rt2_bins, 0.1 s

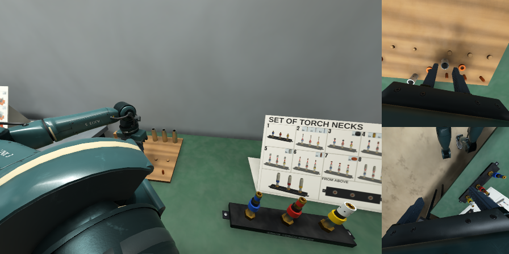R 300 -185 341, 0 0 -100, 0 100 0, 110. L 186 564 75, 0 0 -100, 58 -81 0, 35. Base. Head 50 32. Camera 87 69 490, 55 65 -53, 77 -64 0

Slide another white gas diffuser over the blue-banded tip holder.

0 128 128 128 128 128 128 0 127 128 122 128 128 128 173 128 128 128 128 128
